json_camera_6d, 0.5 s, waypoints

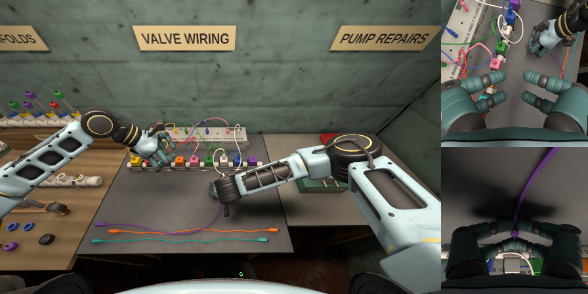R 14 177 629, -3 26 96, -100 5 -4, 1, tips 18 -8 107, 19 9 106, -19 6 110, -19 -5 110. L -161 31 505, 57 42 71, 27 72 -64, 22, tips 19 19 109, 19 -19 109, -19 -19 109, -19 19 109. Base. Head 0 49. Camera 590, 0 -66 -75
{"right": {"position": [0.014, 0.177, 0.629], "rotation": [0.055, 0.963, -0.262, -0.998, 0.045, -0.043], "gripper": 0.001, "thumb": [0.018, -0.008, 0.107], "index": [0.019, 0.009, 0.106], "middle": [-0.019, 0.006, 0.110], "ring": [-0.019, -0.005, 0.110]}, "left": {"position": [-0.161, 0.031, 0.505], "rotation": [0.780, -0.550, -0.300, 0.265, 0.724, -0.637], "gripper": 0.022, "thumb": [0.019, 0.019, 0.109], "index": [0.019, -0.019, 0.109], "middle": [-0.019, -0.019, 0.109], "ring": [-0.019, 0.019, 0.109]}, "base": [0.000, 0.000, 0.000], "head": [-0.001, 0.850]}

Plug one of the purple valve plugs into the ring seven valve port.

{"right": {"position": [0.014, 0.175, 0.627], "rotation": [0.055, 0.964, -0.259, -0.998, 0.046, -0.041], "gripper": 0.017, "thumb": [0.018, -0.017, 0.109], "index": [0.019, 0.017, 0.109], "middle": [-0.019, 0.017, 0.109], "ring": [-0.019, -0.016, 0.109]}, "left": {"position": [-0.161, 0.031, 0.506], "rotation": [0.780, -0.550, -0.300, 0.265, 0.724, -0.637], "gripper": 0.022, "thumb": [0.019, 0.020, 0.109], "index": [0.019, -0.019, 0.109], "middle": [-0.019, -0.019, 0.109], "ring": [-0.019, 0.019, 0.109]}, "base": [0.000, 0.000, 0.000], "head": [-0.002, 0.850]}
